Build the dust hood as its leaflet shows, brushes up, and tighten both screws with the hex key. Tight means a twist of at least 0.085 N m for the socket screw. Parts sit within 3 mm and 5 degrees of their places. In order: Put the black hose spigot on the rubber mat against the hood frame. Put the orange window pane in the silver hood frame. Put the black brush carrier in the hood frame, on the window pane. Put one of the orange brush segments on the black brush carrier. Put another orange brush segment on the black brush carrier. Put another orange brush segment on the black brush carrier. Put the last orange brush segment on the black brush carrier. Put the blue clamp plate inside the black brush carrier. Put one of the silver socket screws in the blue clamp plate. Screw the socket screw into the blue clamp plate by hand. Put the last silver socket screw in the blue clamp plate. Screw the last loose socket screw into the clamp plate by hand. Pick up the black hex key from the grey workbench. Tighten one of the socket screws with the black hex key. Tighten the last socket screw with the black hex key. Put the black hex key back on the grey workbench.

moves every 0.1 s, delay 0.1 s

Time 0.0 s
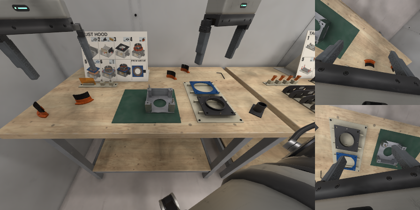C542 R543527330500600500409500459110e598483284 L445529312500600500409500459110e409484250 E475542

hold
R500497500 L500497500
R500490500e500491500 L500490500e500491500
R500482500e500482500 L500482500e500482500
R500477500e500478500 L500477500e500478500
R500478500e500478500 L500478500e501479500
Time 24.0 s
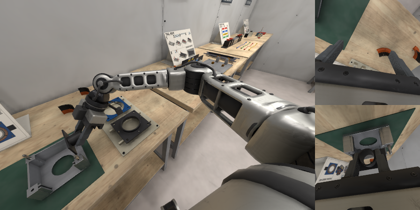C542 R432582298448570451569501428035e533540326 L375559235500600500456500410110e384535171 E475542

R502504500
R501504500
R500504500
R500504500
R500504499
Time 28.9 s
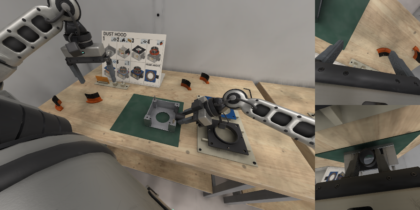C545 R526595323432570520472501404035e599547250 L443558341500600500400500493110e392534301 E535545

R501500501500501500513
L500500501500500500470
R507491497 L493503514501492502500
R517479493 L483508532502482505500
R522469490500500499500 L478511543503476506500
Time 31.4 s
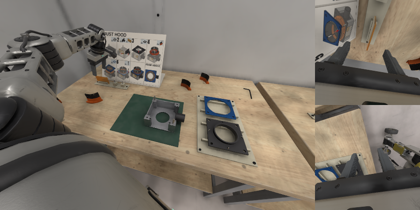C545 R601559256500600500472500404048e619518187 L411580404467594509473500404080e418528328 E535545

hold
L501515497500500500460
L501529495500500500460
L500528496500500500466
L500518499
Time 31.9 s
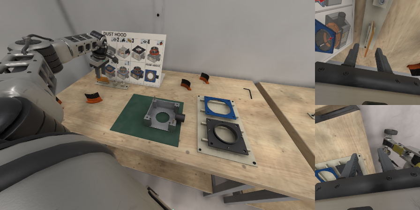C545 R601559256500600500472500404048e619518187 L411589403467594509473500404026e416530327 E535545

L500508500
L500502500
hold
L500500500500500500474
hold
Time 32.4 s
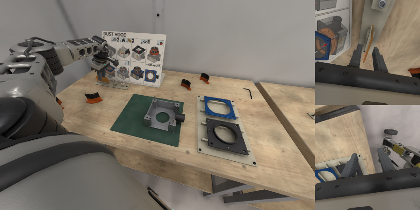C545 R601559256500600500472500404048e619518188 L411591403467594509473500404003e416531327 E535545

hold
hold
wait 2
L504485496
L510472490
L520475478
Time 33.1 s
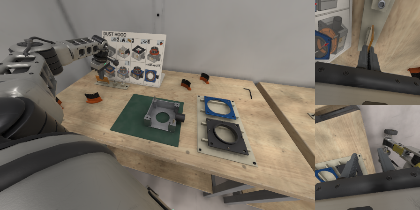C545 R601559256500600500472500404048e619518187 L412587401467594510473500404003e414529325 E535545

L532486469
L537492466
L538494465499500499500
L538494464
L537494463
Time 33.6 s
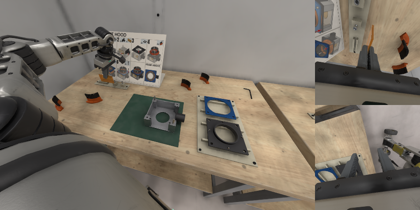C545 R601559256500600500472500404048e619518188 L430580384467594510473501404003e406529319 E535545

L538494463499500500500
L538495463
L538494464
L538494464
L539494463e512494509
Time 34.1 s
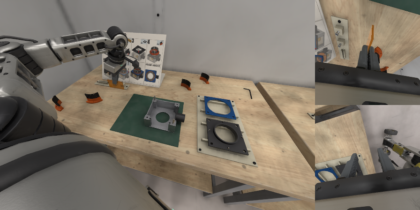C545 R601559256500600500472500404048e619518188 L448577366467594510473501404003e407529320 E535545

L539495463
L539494463
L540494463
L541494464e529491518
L540494464e533483517
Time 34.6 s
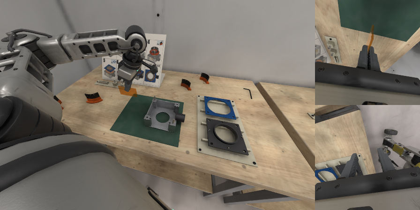C545 R601559256500600500472500404048e619518188 L471573344467594510473501404003e420525329 E535545

R501500500 L540494464e536475515
L539494464499501500500e540469512
L538494465e543467508
L538495465e545473506
L537496466e546484505
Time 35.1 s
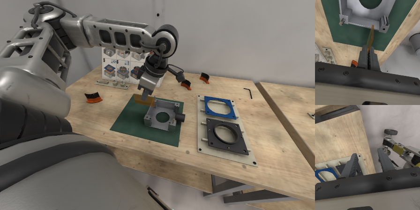C545 R601559256500600500472500404048e619518188 L492569325467594510472500404003e442510334 E535545

L534500468e543490503
L521511479
L508519491
L501515498
hold
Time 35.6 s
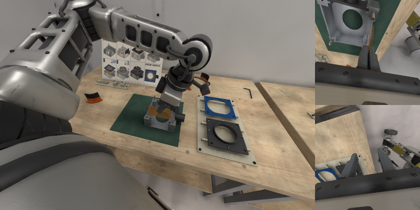C545 R601559256500600500472500404048e619518188 L503573314466594510472500404003e455509336 E535545

hold
hold
hold
L501502501
L502505501500499500500
L501506501
